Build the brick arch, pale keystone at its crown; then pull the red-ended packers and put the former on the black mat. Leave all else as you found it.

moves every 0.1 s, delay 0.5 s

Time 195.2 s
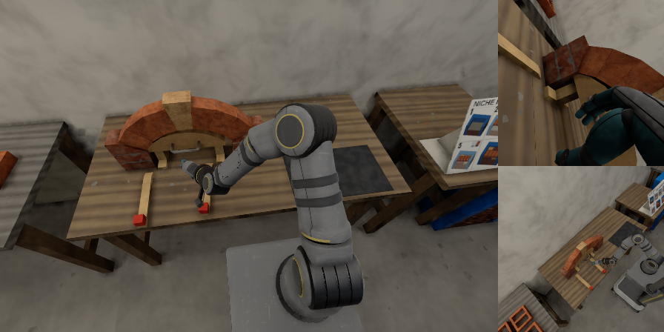C555 R450663359488588545424463553046t513510604i518569605m503569605e525568318 E492555

R488483518502528515500
R490493518502522511500
R493502517502514508500
R497506513501508504500
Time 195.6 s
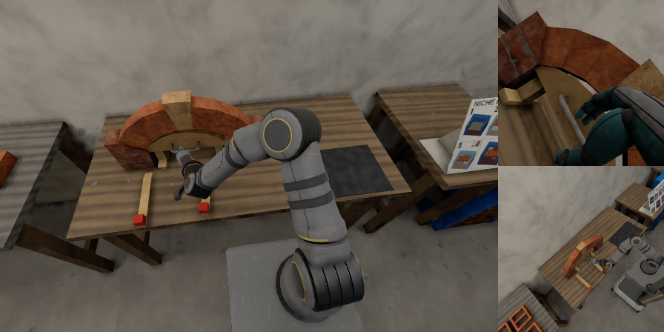C555 R445654366490585552457449574046t513510604i518569605m503569605e518571318 E492555

hold
hold
hold
hold
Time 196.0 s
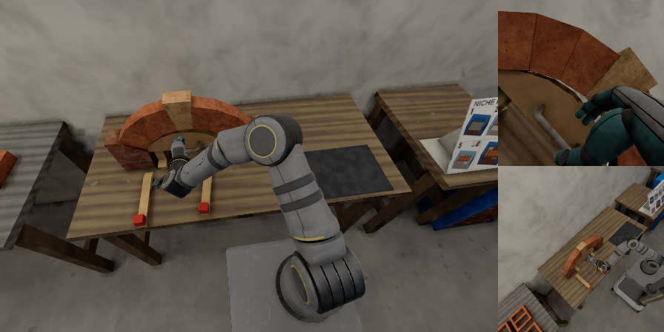C555 R442651371493583556484444581046t513510604i518569605m503569605e513575318 E492555

R501507506t500503500i500497500m500497500
R501516512501499500500t500505500i500495500m500495500
R501521516t500505500i500495500m500495500
R501521515t500505500i500495500m500495500
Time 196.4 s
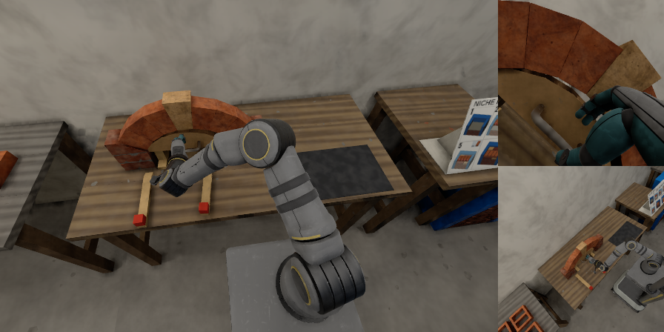C555 R441652374493582557489443581046t513510604i518569605m503569605e510579319 E492555

R501514511t500504500i500496500m500496500
R500507506500500501500t500502500i500498500m500499500
Rt501512498i500492499m500496499
Rt500501500i500499500m500499500
Rt500509498i500494499m500496499
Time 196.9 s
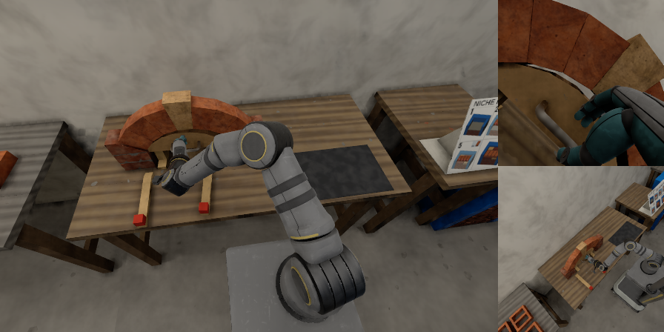C555 R441657377493582557489442581038t513514604i518564605m503564605e509583321 E492555

Rt499496501i500503501m500501501
Ri500503500m500501500
hold
R502499500m500501500
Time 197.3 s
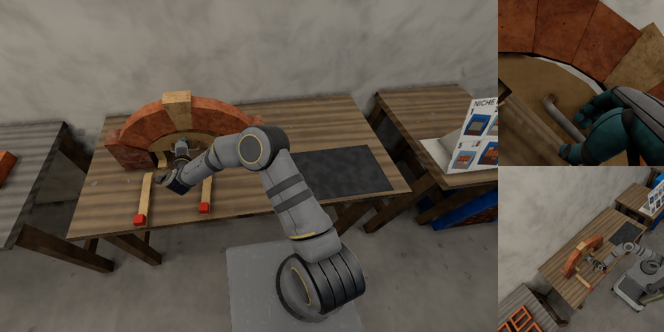C555 R441660379492582557489442581026t513521604i517558605m503560605e508585321 E492555

hold
hold
hold
Rt500504500i500498500m500497500
Rt500506500i500496500m500495500
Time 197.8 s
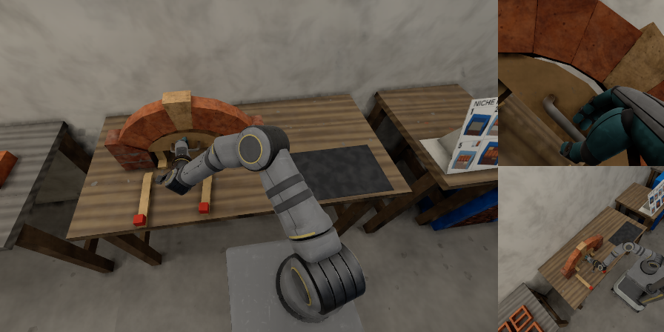C555 R441660379492582557489442581029t512519605i518560605m503560605e508585321 E492555

Rt500506500m500495500
Rt500505500i500496500m500495500
Rt500505500i500496500m500495500
Rt500505500i500496500m500495500
Rt500505500i500496500m500495500
Rt500505500i500496500m500495500
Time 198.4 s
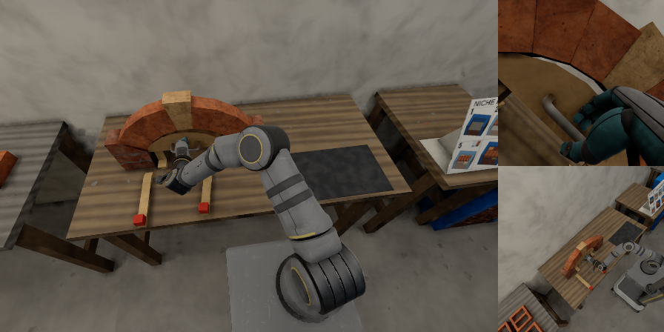C555 R441660379492582557489442581025t512521605i518559605m503558605e509585321 E492555

Rt500501500i500496500m500499500
Ri500496500
Rt500506499i500499500m500497499
Rt501512496i500496498m500495498
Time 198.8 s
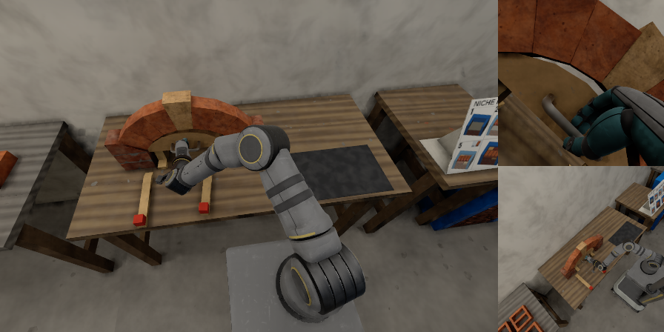C555 R441660379492582557489442581014t513527605i518554605m503552605e509585321 E492555

Rt502518493i500492496m501493497
hold
Ri499492497m501493497
Ri499492497
hold
Rt502517494
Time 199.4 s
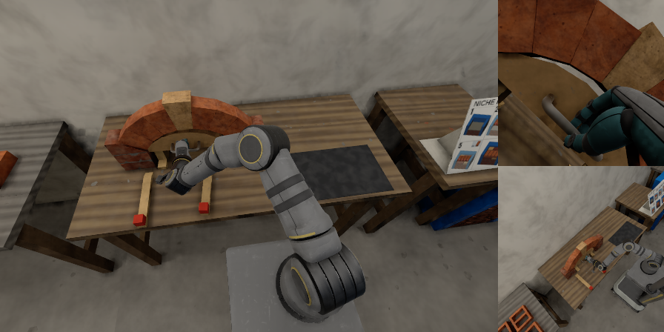C555 R441660379492582557489442581008t513530605i518550605m503550606e509585321 E492555

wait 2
R504498489
R507498477e504493499
R510498466500499500500
R512498460
R512498459t502516494i500491497m500491496
R512498458
R512498458
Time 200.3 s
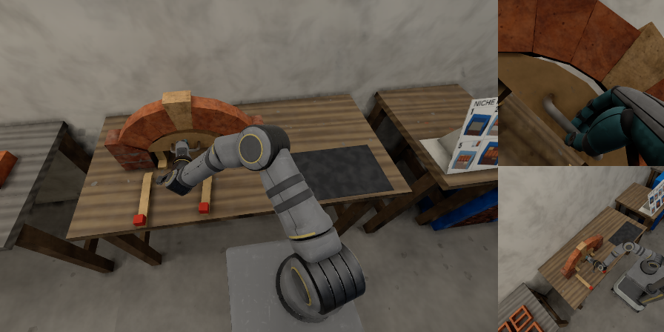C555 R442660378492582557489442581007t513531604i517550605m504550606e509585321 E492555

R512498459500499500500
R511498462e500493496
R510498467
R507499477
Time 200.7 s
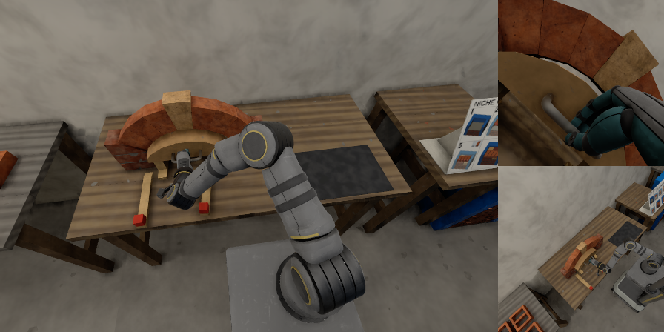C555 R445660364492582557488442581007t513531604i518550605m504551606e510580319 E492555

Rt500506498i499496499m500494498
Rt500498501i499500500m499497499
R502501499t500497501
hold
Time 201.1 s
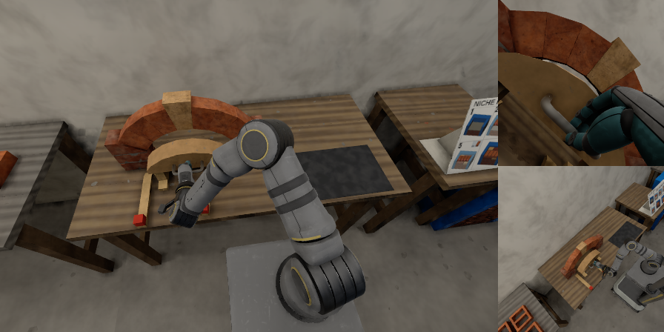C555 R448659352491581558488442580000t514538602i518548604m504550606e509577318 E492555

Rm500496498
hold
hold
hold
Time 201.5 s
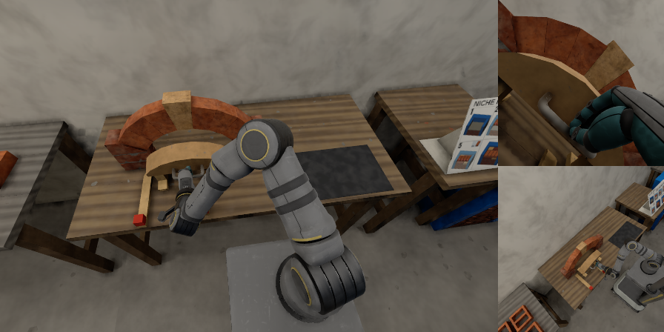C555 R449659349491581558487442580000t513538602i517548604m503550606e509577318 E492555

Rt501502500i500499500m500498500
Rt501503499i500498500m500498500
Rt500494502i501499501m500501501
R500496503i501502501m500503501
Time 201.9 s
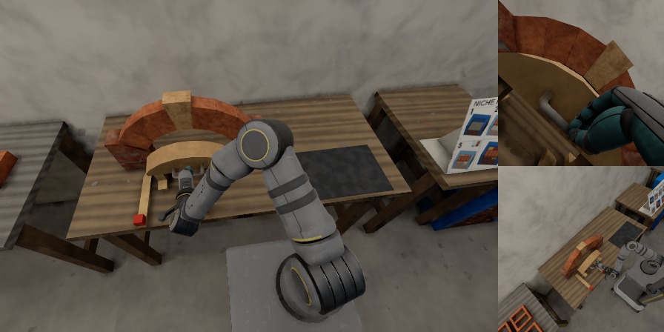C555 R449659348491581557487442580000t513537603i517548604m503549605e509577318 E492555

R498491509499499500500t500489502i501506501m500507501
R496490514499498500500t500486501i500511501m500512501
R496496518t500486500i500511500m500512500
R497505518499498500500
R498511516499499500500
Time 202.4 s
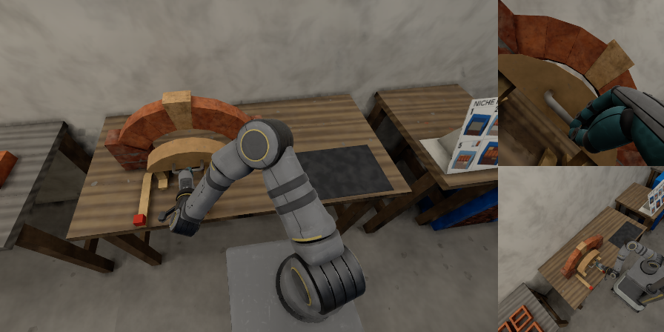C555 R449659349491582557488442581000t513536603i518547605m503546605e509577318 E492555

R498512512t500498500
hold
R500504503
hold
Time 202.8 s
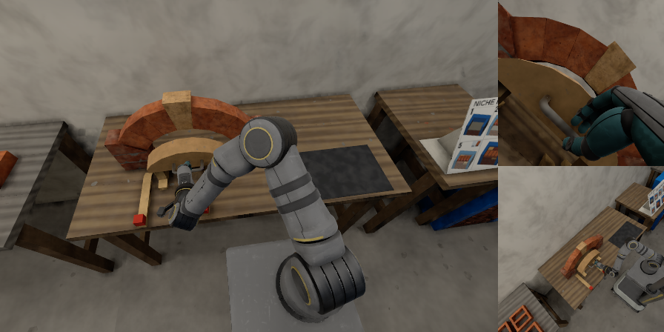C555 R448657353491582556486443581024t513521605i518558606m503558606e511576318 E492555

hold
hold
Rt500503500i500498500m500498500
Rt500506500i500495500m500495500
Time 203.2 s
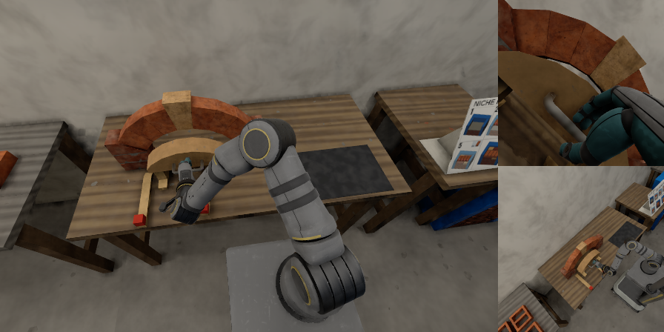C555 R447660356490582556486443581030t513518604i518560605m503561605e510578319 E492555

Rm500495500
Rt500505500i500495500m500495500
Rt500504500i500495500m500495500
Rt500504500i500495500m500495500
Rt500504500i500495500m500495500
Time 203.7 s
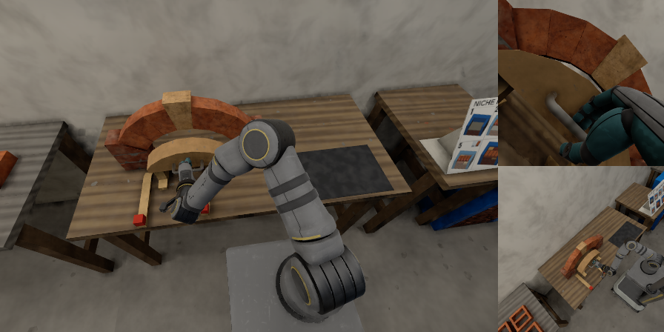C555 R447661356490582556486443581028t513519605i518559605m503560605e510579319 E492555

Rt500505500i500495500m500495500
Rt500505500i500499500m500499500
Rt500503499i499497499m500498499
Rt501509497i499493497m500496498
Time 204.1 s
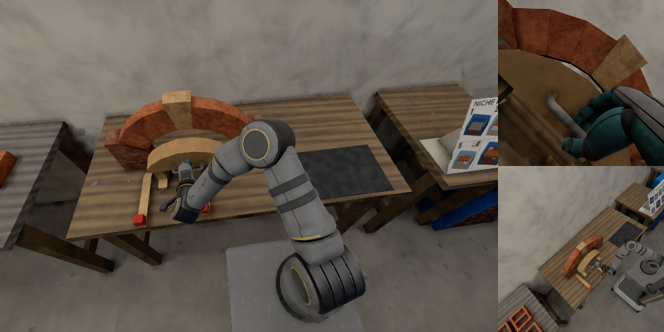C555 R447661356490582556486443581016t513525605i518553605m503554605e510579319 E492555

Rt501512494i499490496m501494497
Rt501515493i499488495m501494497
Rt501515493i499488495m501494497
Rt502516493i500488495m500494497
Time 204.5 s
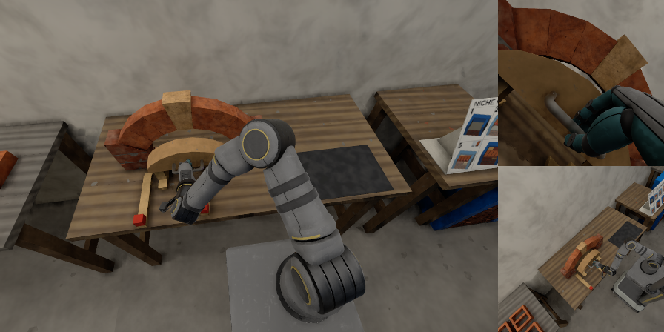C555 R447661357490582556486443581007t513530605i518550606m503551606e510579319 E492555

hold
R501497500
Rm500496499
hold
R501496499
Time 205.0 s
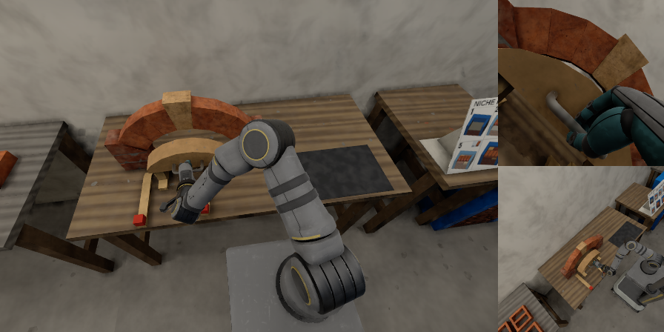C555 R447661356490583555485444581002t513533603i517547604m504548604e510579319 E492555

hold
R501496499
Rt501512495
hold
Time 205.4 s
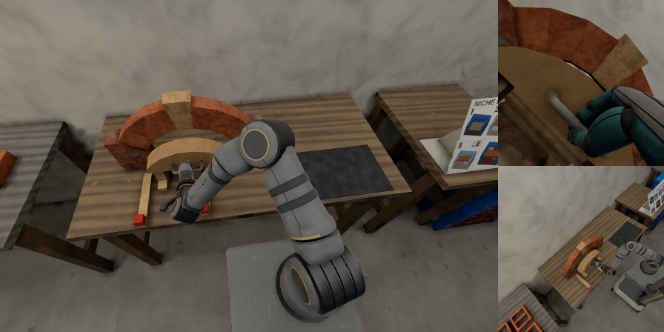C555 R447661357490583556486444581000t514535602i518545604m504545604e510579319 E492555

hold
R502496494t501512496i499491497
R503496489
R504496484500501500500
R504496482t501511496
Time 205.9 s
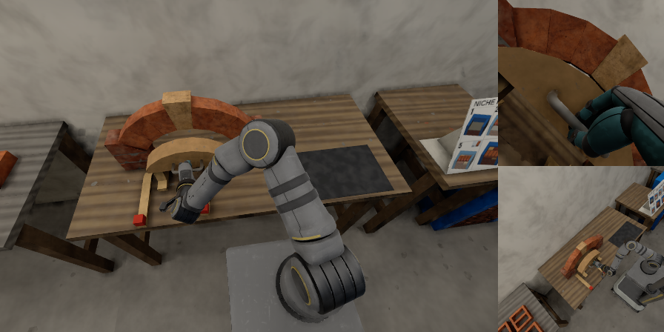C555 R447661357490583556486444581000t514535602i518545604m504544604e510579319 E492555

R504497482500502500500t501508497i499493498m500499500
R504496483t500506498i499495498m500500501e498500499
R503496488t500505498
Rt500503499i499497499m500501500
R502497497t500502500i499499500
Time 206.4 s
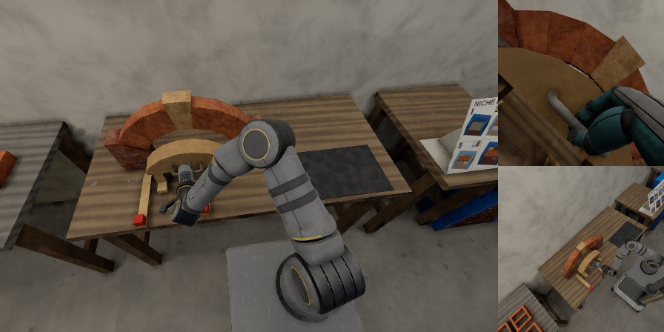C555 R448660353490583556486444581000t513535603i518545604m504544604e510578318 E492555

Rt500501500m500501500
Rm500501500
Rt501502499i500499500
R501500499t500502499i501500500
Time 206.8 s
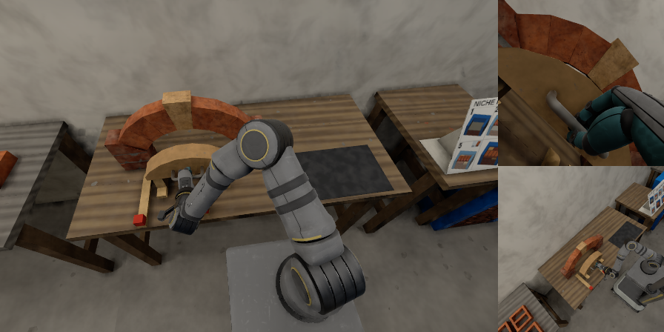C555 R449660349491582556487443581000t513533603i518545604m504545605e509578318 E492555

R501500497t500501500i500501500
R501500495t500501500
R502500493t500500499i500502500m500502500
R502495491t500501499i500503500m500503500
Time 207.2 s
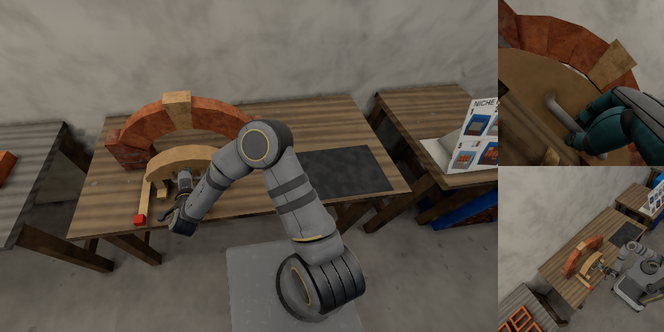C555 R449660348491582556487443581003t513530605i517545605m504547605e509578318 E492555

R503488487t500500499i500504500m500504500
R503476488497500502500t500495499i500510500m500508500
R504463492492499504500t500488499i500516500m500514500
R503457505485497507500t500484500i500518500m500517500
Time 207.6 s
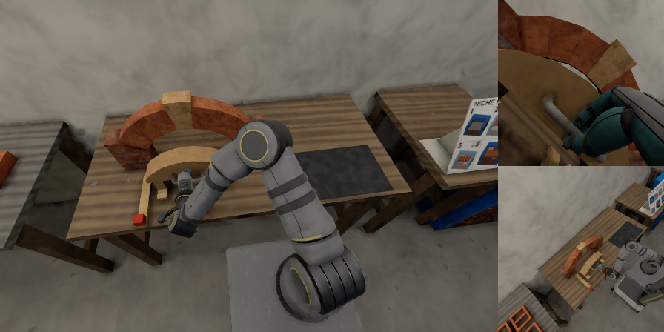C555 R449660347491582556487443581008t513526605i517546605m504547605e509578318 E492555

R503458521479495511500t500482500i500518500m500518500e558461487
R502461534474493513500t500482500i500517500m500518500e563469488
R501463542471493515500t500482500i500518500m500518500e561479490
R500464544471492516500t500485499i500514499m500515500e552489493
